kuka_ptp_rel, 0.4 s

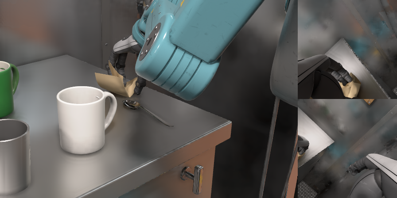R joints 20 -5 -27 130 -14 -114 18, 398 -97 216, 0 0 -100, 100 0 0, 96, tips 15 -12 123, 21 106 124, 4 106 125. L joints 27 15 -49 89 -2 -69 52, 495 94 17, 5 0 -100, -100 -3 -5, 37, tips 15 -22 124, 21 -72 125, 4 -75 125. Torso joints 466. Camera -209 740 400, 65 -65 -40, -70 -71 2

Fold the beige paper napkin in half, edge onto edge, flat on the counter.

R: PTP_REL {A1 -0.08, A2 0.02, A3 -0.02, A4 -0.02, A5 -0.01, A6 0.09, A7 0.03}
L: PTP_REL {A1 -0.20, A2 1.35, A3 -1.18, A4 3.10, A5 -1.76, A6 -0.46, A7 2.01}
L: GRIP(48.9)
L: SET_thumb({thumb_x 0.2, thumb_y 8.7, thumb_z 1.1})
L: SET_index({index_x 0.0, index_y -8.1, index_z 0.8})
L: SET_middle({middle_x 0.0, middle_y -7.3, middle_z 1.1})
